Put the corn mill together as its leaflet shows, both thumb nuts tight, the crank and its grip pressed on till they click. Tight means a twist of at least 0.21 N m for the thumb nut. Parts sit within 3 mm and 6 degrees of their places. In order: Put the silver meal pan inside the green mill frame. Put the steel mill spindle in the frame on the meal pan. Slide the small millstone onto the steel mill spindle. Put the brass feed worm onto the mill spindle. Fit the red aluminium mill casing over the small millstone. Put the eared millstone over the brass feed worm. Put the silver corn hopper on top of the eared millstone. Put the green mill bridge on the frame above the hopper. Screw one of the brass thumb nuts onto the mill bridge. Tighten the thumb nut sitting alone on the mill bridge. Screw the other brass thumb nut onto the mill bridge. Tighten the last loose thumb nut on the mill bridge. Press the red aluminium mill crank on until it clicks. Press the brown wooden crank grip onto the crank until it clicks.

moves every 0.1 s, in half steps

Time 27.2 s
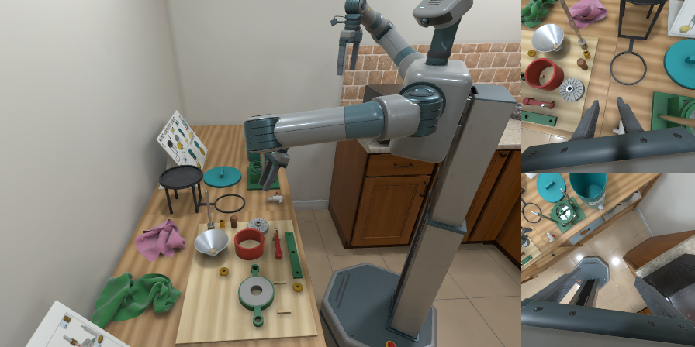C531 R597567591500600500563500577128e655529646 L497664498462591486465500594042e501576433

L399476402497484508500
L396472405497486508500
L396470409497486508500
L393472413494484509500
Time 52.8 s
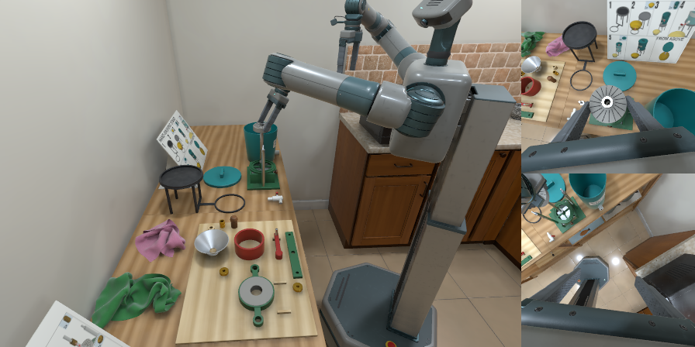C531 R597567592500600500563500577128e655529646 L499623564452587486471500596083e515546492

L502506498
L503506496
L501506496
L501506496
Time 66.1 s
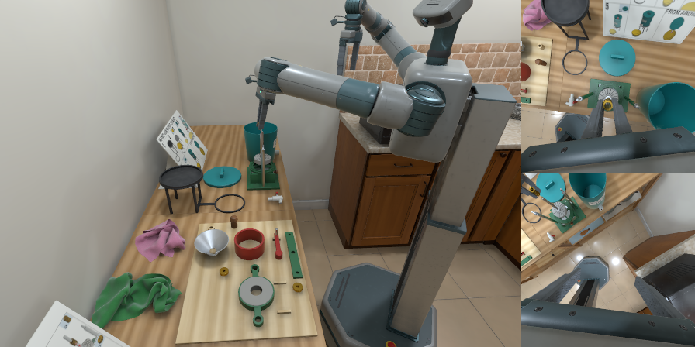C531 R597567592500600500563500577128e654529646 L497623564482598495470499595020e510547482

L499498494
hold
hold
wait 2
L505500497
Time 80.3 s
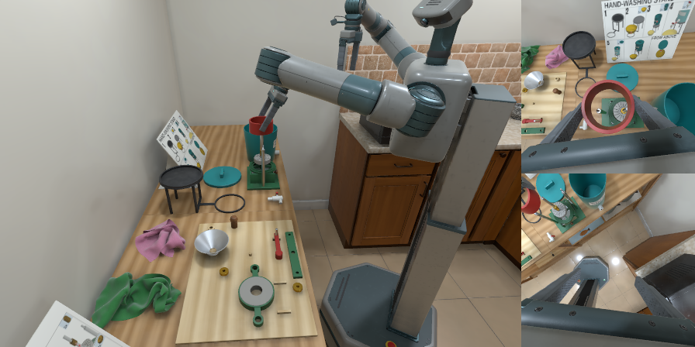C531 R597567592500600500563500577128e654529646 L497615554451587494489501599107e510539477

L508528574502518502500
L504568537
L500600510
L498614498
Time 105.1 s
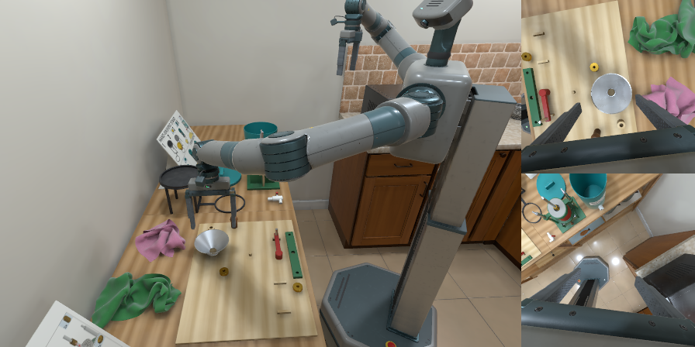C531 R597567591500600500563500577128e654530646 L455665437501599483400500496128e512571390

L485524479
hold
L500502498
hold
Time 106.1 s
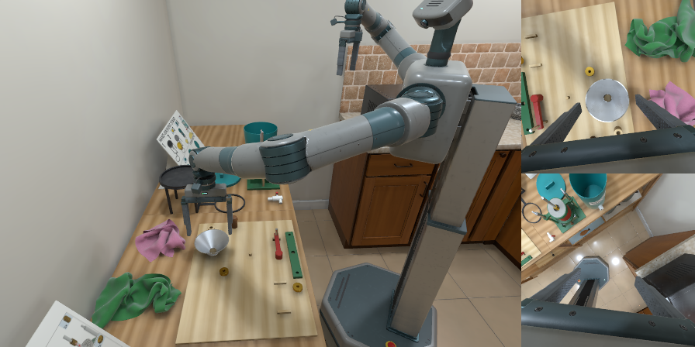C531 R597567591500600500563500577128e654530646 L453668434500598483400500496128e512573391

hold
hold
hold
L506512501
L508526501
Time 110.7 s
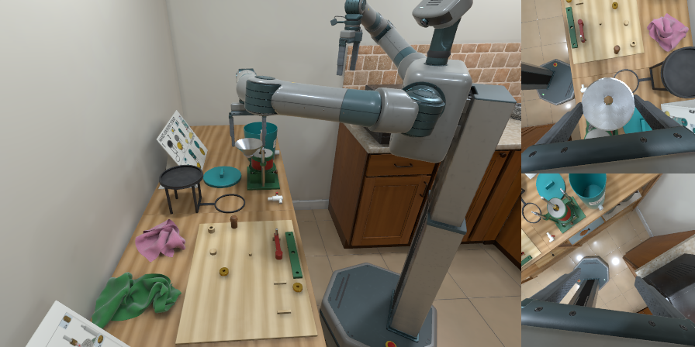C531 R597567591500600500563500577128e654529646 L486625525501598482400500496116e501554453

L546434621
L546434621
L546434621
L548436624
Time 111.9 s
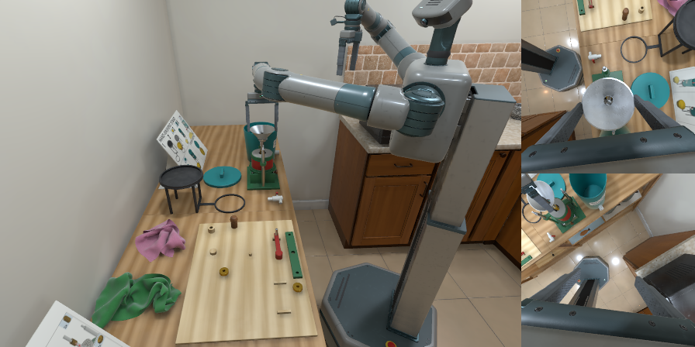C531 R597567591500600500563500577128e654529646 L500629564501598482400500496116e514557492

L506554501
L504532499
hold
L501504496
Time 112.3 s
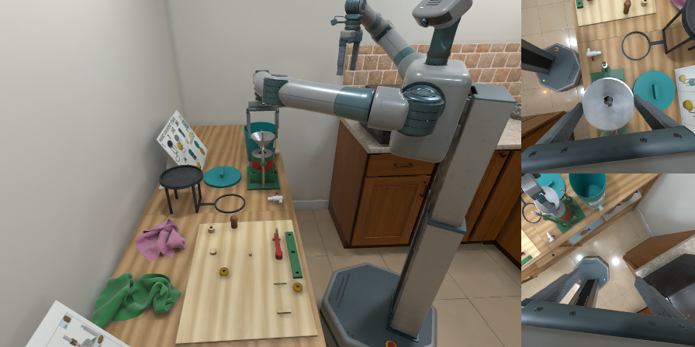C531 R598567592500600500563500577128e654529646 L500636565501598482400500496116e514562492

hold
hold
hold
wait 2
L501496494
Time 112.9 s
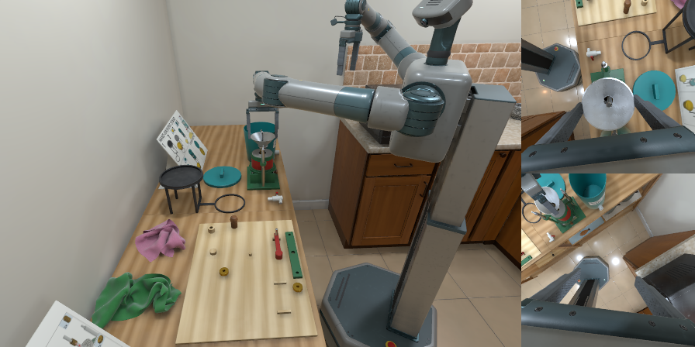C531 R597567592500600500563500577128e654529646 L500637565501598482400500496116e514562492

L501496492
hold
hold
hold
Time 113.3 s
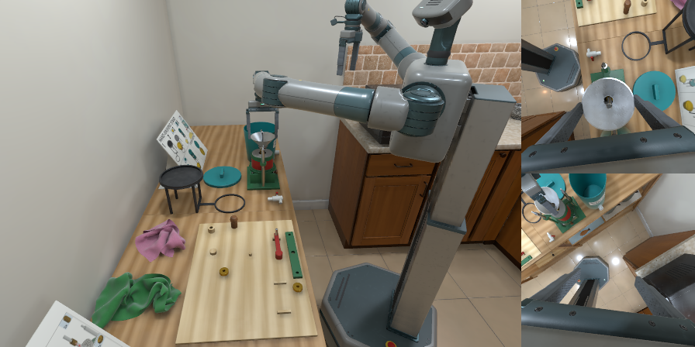C531 R597567592500600500563500577128e654529646 L500637564501598482400500496116e513562492

L497510491
L494520487
L494530485502500500500
L498528489
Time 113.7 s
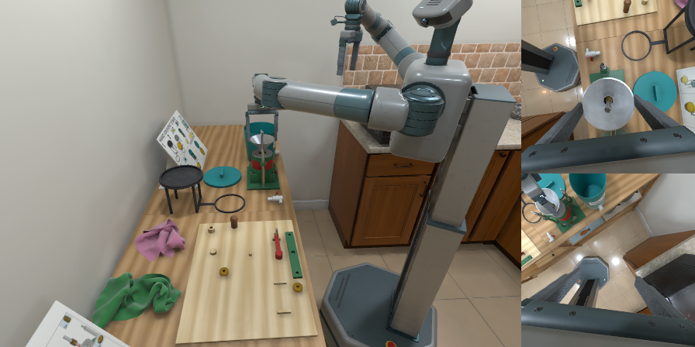C531 R597567592500600500563500577128e654529646 L499640563501598483400500496116e513563491

L499518492
L501508496
hold
hold
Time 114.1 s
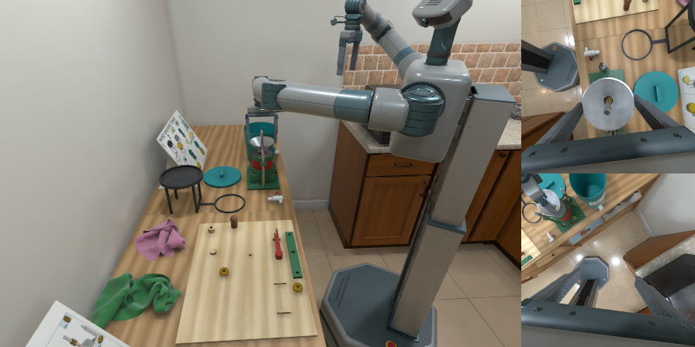C531 R597567592500600500563500577128e654529646 L499642563500599483400500496116e512565490

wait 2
L502498498
L504498503
L503498505
L502500502
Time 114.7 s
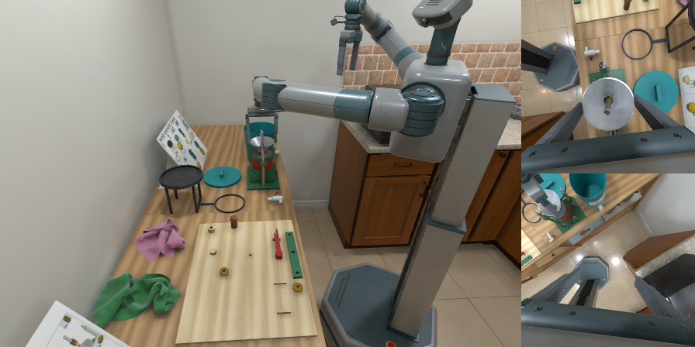C531 R597567592500600500563500577128e654529646 L499642564501599483400500496116e513565491

L500504500
L500506498500500502500
L501508496
L503510496
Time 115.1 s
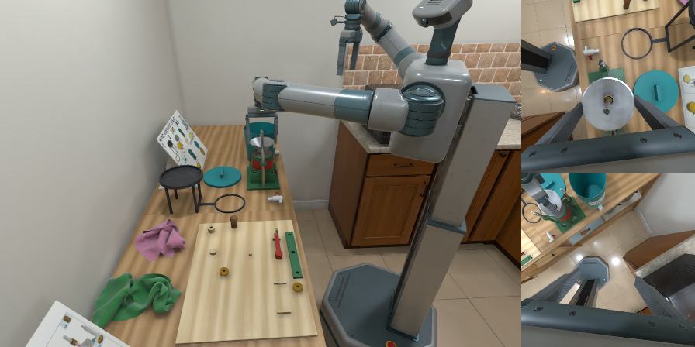C531 R597567592500600500563500577128e654529646 L499643564500599483400499496116e513565491

L503512496
L501498496
hold
hold
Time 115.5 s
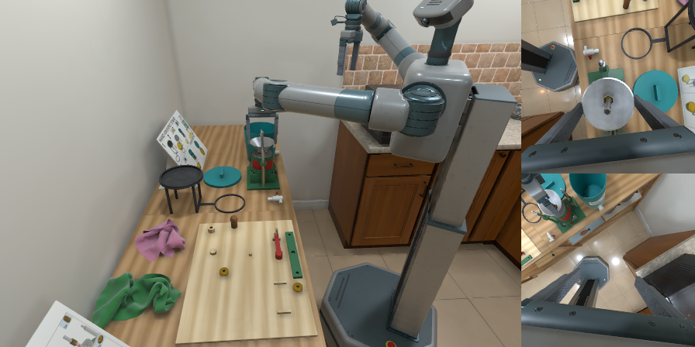C531 R597567592500600500563500577128e654529646 L499643564500599483400499496116e513565492

hold
L503498496
hold
hold
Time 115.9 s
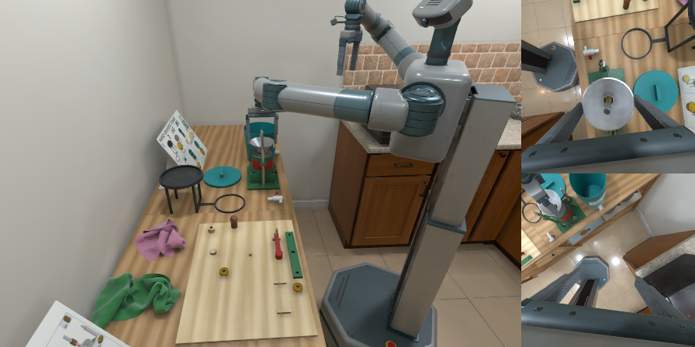C531 R597567592500600500563500577128e654529646 L499643564500599483400499496116e513565491

L503496494500502498500
hold
L503500494
L503502494500500498500
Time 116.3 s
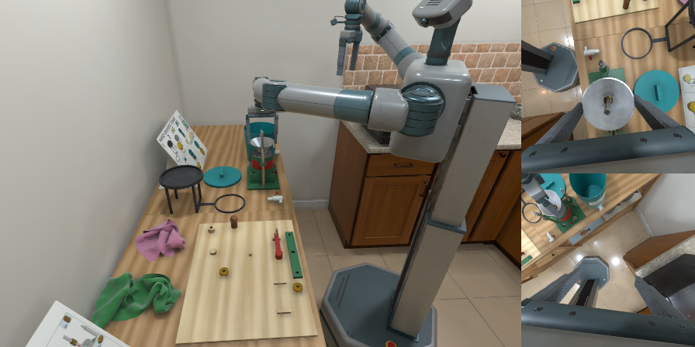C531 R597567592500600500563500577128e654529646 L499643564500599483400500497116e513565491

L501506496
L501508496
L501510496
L501510496
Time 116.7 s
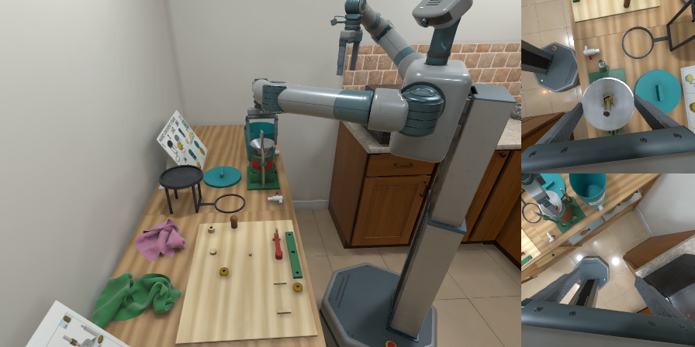C531 R597567592500600500563500577128e654529646 L499645564501599483400501497116e513567491

L501506496
hold
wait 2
L501498496
hold
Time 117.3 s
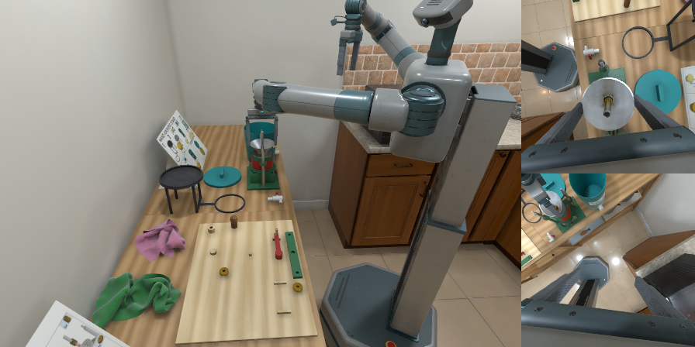C531 R597567592500600500563500577128e654529646 L499645564501598483400500497116e513567491

hold
hold
hold
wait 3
L503498496500500500515
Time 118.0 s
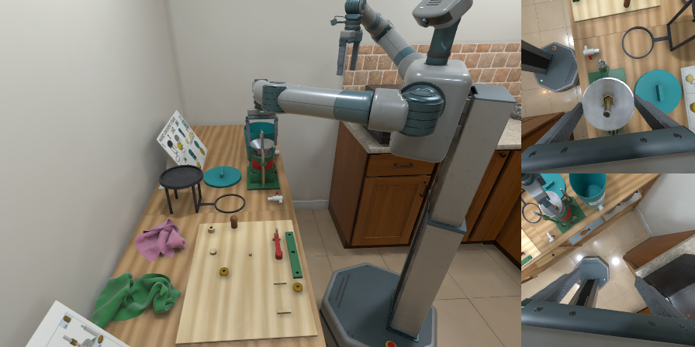C531 R597567592500600500563500577128e654529646 L499645564501599483400500497117e513567491

L501500496
L501502496
hold
hold
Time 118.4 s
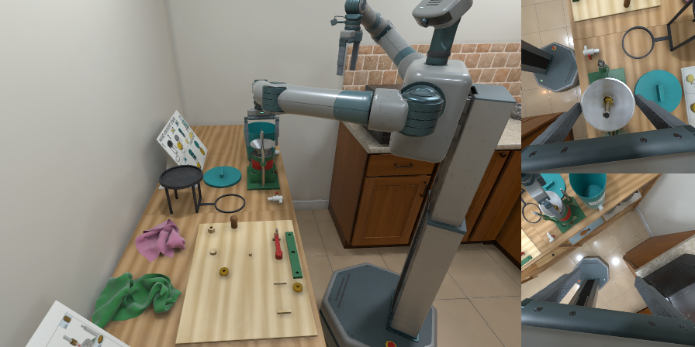C531 R597567592500600500563500577128e654529646 L499646564501598483400501497128e513567491

hold
L502482498
L503466496
L506452477
L511452449502500500500
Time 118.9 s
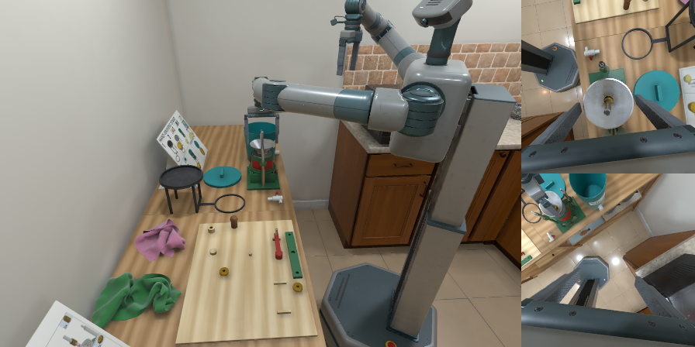C531 R597567592500600500563500577128e654529646 L500642563501598483400500497128e513565490

L517462414504500501500
L523470386
L528478369504498499500
L529482363504498499500
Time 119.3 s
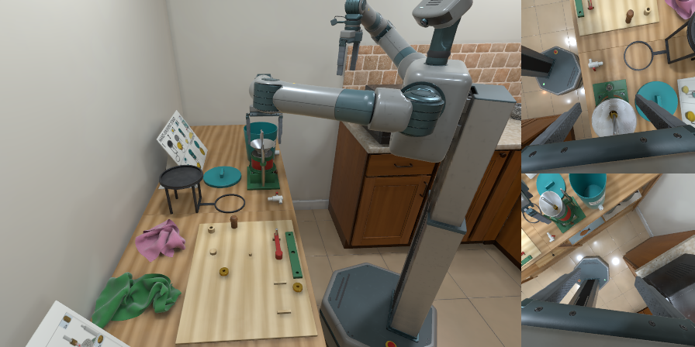C531 R597567591500600500563500577128e654529646 L502637548500599485400500497128e505561472

L529486363
L529490363502500498500
L529494363502500498500
L528494361502500498500
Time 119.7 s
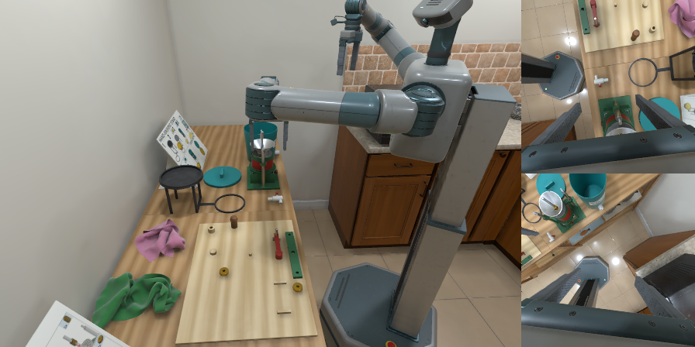C531 R597567592500600500563500577128e655530646 L507635526500599488400499497128e501559450

L530492359504500499500
L530492359504500499460e508494357
L530494359504498499460
L530498361502498498460
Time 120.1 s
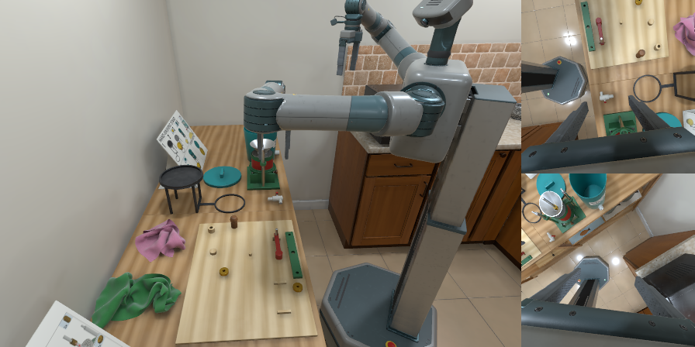C531 R597567591500600500563500577128e654530646 L511634504499600491400499496088e501558426

L531508363502498498460
L531520365502500498470
L530534369502500498500
L530546373502500498500
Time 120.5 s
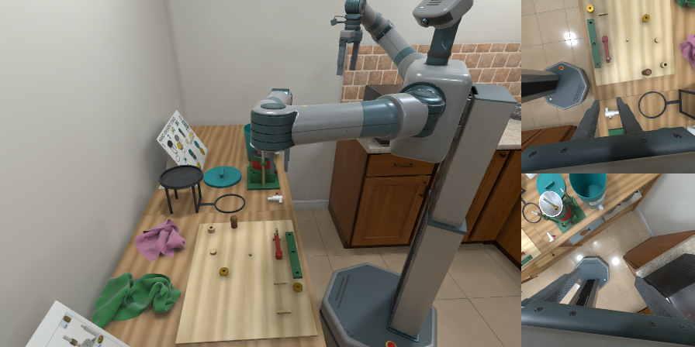C531 R597567591500600500563500577128e654530646 L515636482500600493400499496041e507561403

L527560379504500499500
L526570385e562534383
L523578388504500501500e567530390
L524582393504500501500
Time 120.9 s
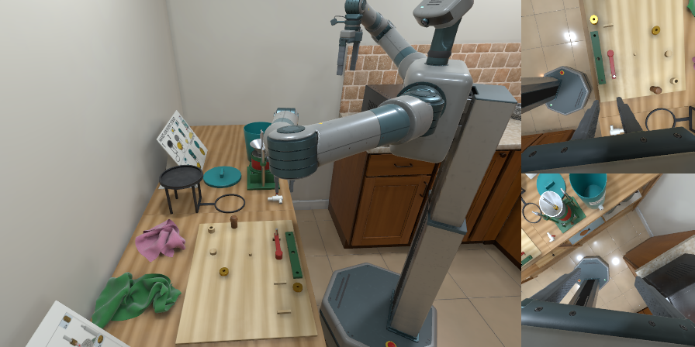C531 R597567591500600500563500577128e654530646 L519647463500600495400500496041e517566382

L526586395504498501500
L526586397504498501500
L526588397
L523588398504500501500
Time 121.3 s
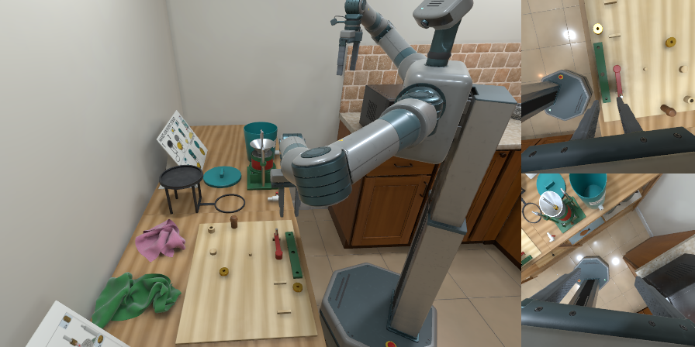C531 R597567591500600500563500577128e654530646 L522662446500600497400500495041e530571366

L522584406504500501500
L518576420504500501500
L516564444
L510552467
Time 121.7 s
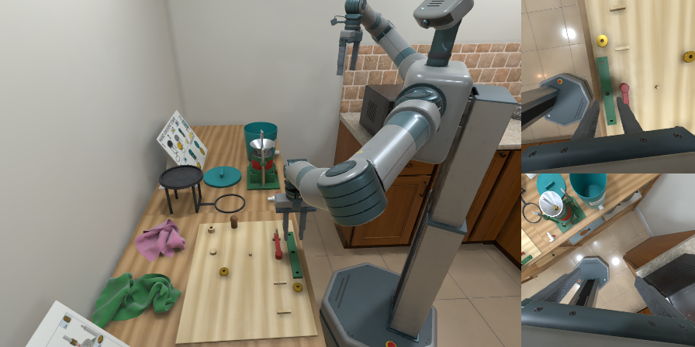C531 R597567591500600500563500577128e654530646 L525675433500600499400500495041e540573357

L506534487
hold
hold
hold
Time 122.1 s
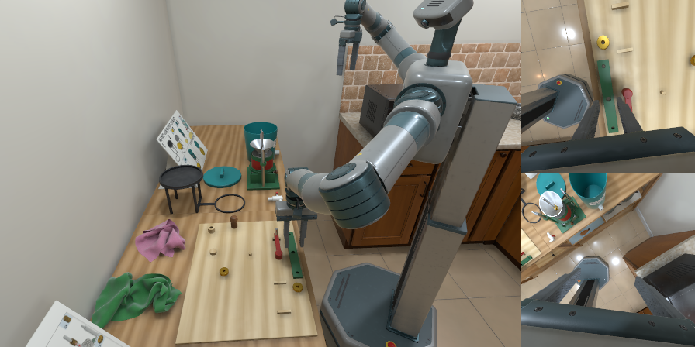C531 R597567591500600500563500577128e654530646 L526680431500600499400500495041e541574356

L502498498
hold
hold
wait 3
L501498504
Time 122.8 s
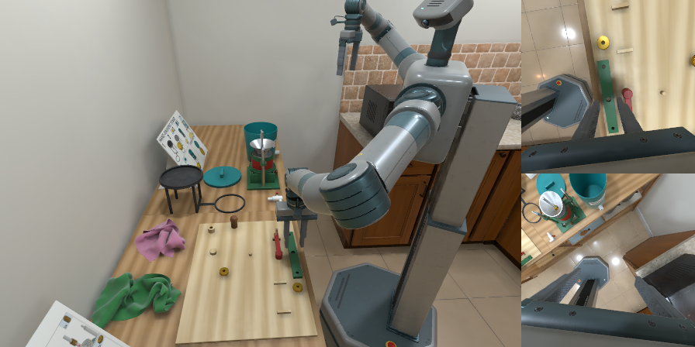C531 R597567591500600500563500577128e654530646 L526680431500600499400500495041e541574356

hold
hold
hold
hold
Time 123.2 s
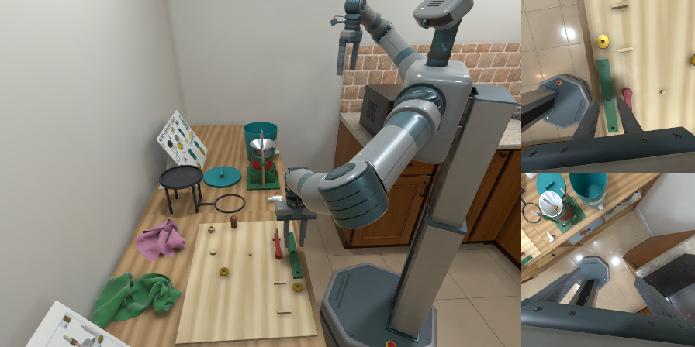C531 R597567591500600500563500577128e654530646 L525679431500600499400500495041e540574357

L502514502
L501530504e481504515
L501542504
L502546502502500500500
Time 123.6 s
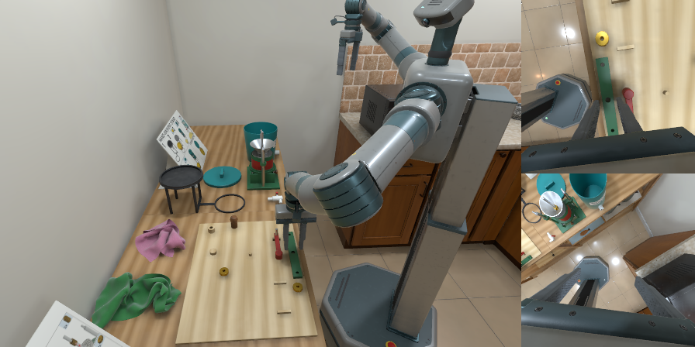C531 R597567591500600500563500577128e654530646 L525684432500600499400500495041e538575358

L502544500
L500536500
L502522500
hold
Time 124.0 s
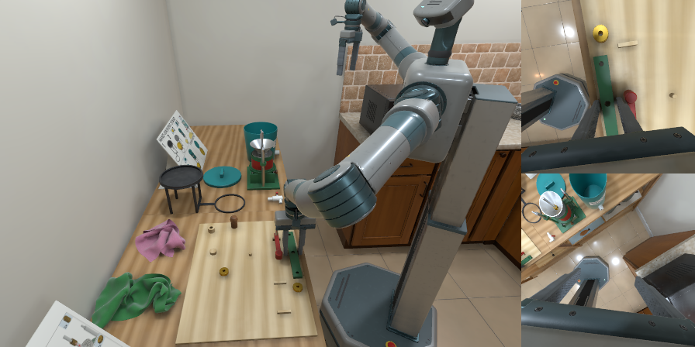C531 R597567591500600500563500577128e654529646 L525690432500600500400500495041e536577360

hold
hold
L502500500500500502460
hold
hold
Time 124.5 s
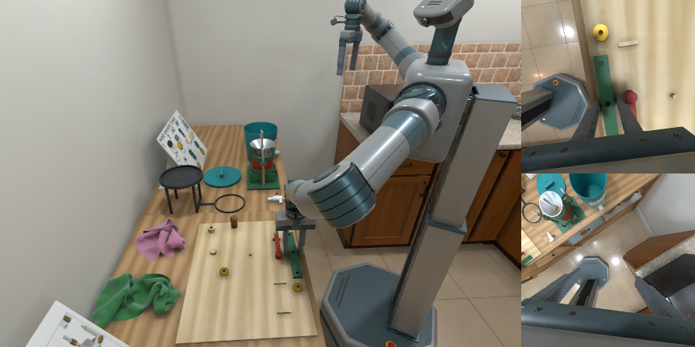C531 R597567591500600500563500577128e654529646 L525690432499600500400499495041e536577361

hold
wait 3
L502498500500500500500
hold
hold
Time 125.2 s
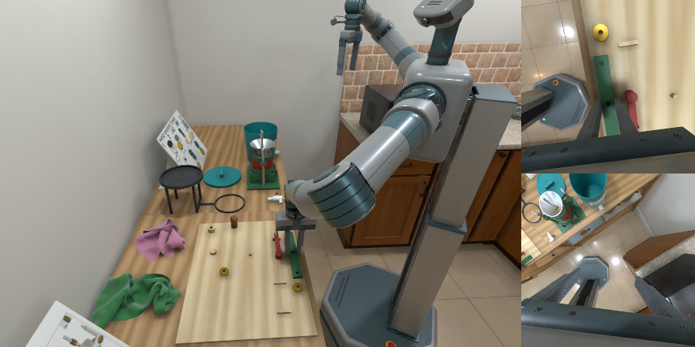C531 R597567591500600500563500577128e654529646 L525690432499600500400499495030e536577361

hold
L502480500
L502462502
L498440514
L497426528
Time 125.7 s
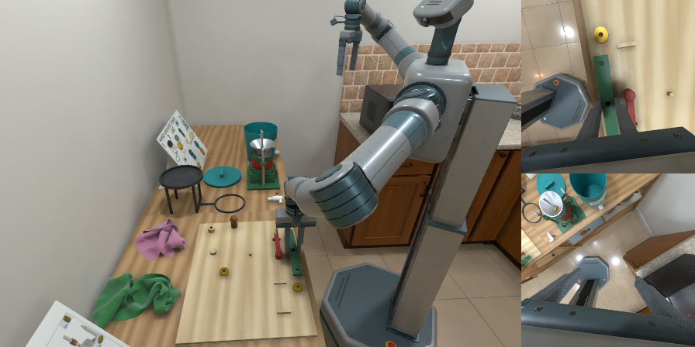C531 R597567591500600500563500577128e654529646 L525686432500600500400500495030e537576359

L493410554
L490402573
L485398591e442484555
L482400596e434480566
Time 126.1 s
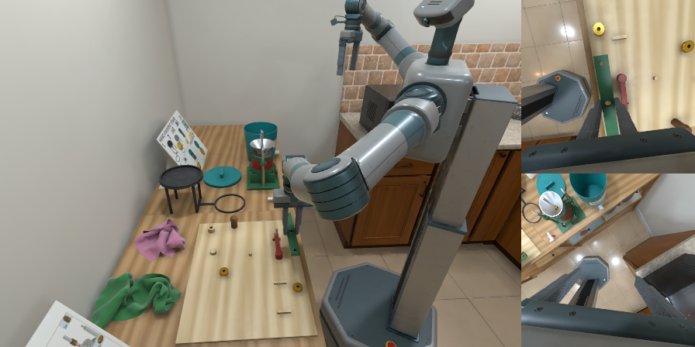C531 R597567591500600500563500577128e654529646 L523672442500600500400500495030e533574363

L479400598e431476574
L480398596e432470578
L482396594
L484396595
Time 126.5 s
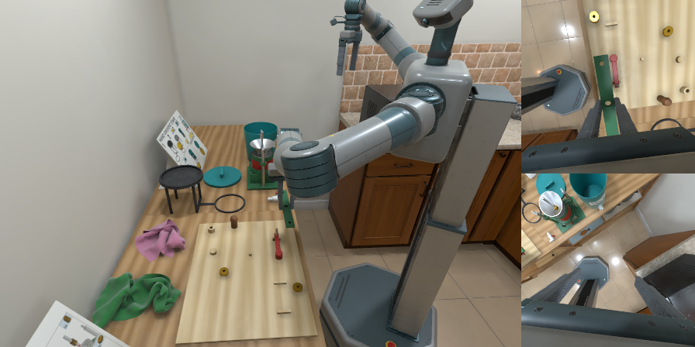C531 R597567591500600500563500577128e654530646 L519656458499600500400499495030e522570375

L484402597500502500500
L483410601
L482416608
L481420614
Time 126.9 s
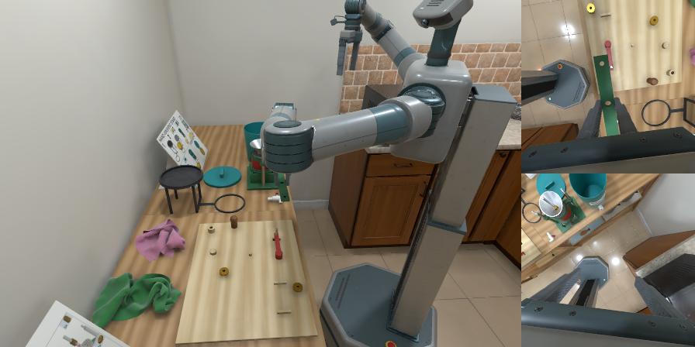C531 R597567591500600500563500577128e654530646 L516641474500600499400500496030e512564390

L480426618
L482434621e455462620
L481442625e461464623
L480450629e468468630
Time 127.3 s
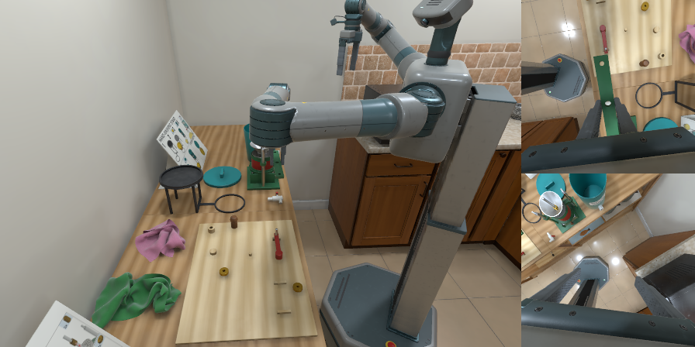C531 R597567591500600500563500577128e654529646 L513631494500600499400500496030e505558410

L480458632e473476633
L477462634e480480630
L476466632e486484630
L476474630e494488631
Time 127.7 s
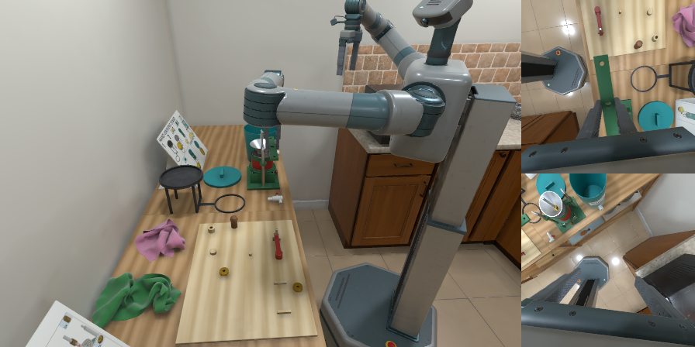C531 R597567591500600500563500577128e654529646 L509625516500600499400500496030e501554431

L476480630e500492630
L478482630e506496631
L476482632e512496632
L476480632e518496633
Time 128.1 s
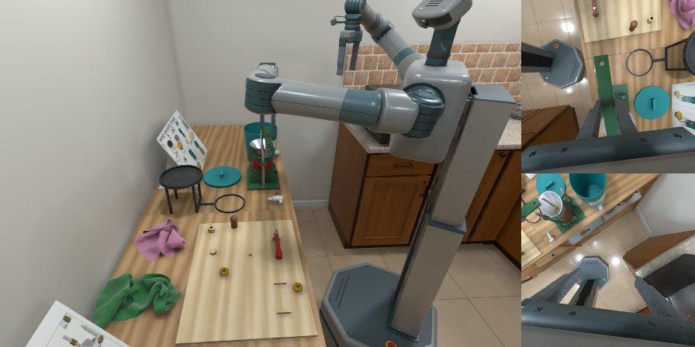C531 R597567592500600500563500577128e654530646 L505622538500600499400500496030e502553453

L476482630e526498634
L477484626e533500629
L480494604e532506609
L485502577e526510584
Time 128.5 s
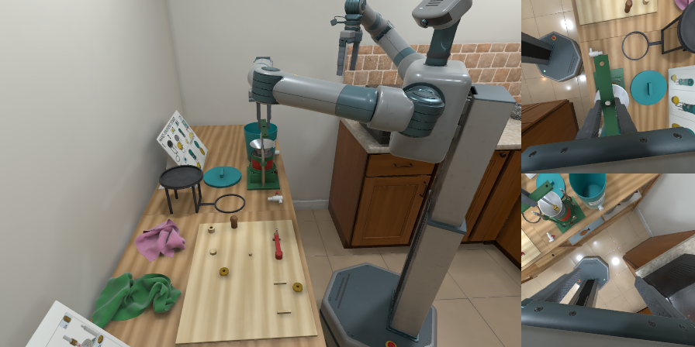C531 R597567592500600500563500577128e654530646 L501620559500600499400500496030e506552473

L489516543e516516549
L493524515e506520525
L496520501e502518511
Le501510506
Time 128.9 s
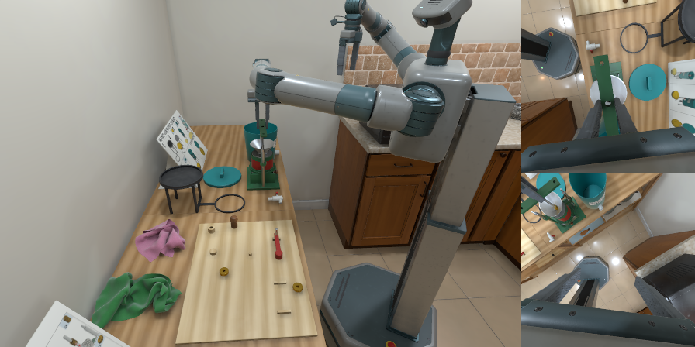C531 R597567592500600500563500577128e654529646 L500624564500600500400500496030e508554479

L501502496
hold
hold
hold
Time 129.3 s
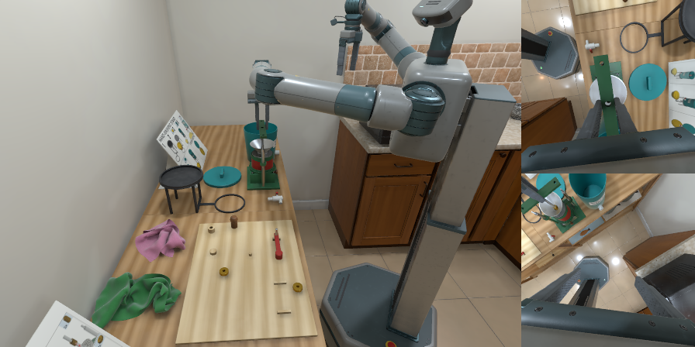C531 R597567592500600500563500577128e655529646 L500625564499600500400499496030e508555479

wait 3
L501494494
L501494492
hold
hold
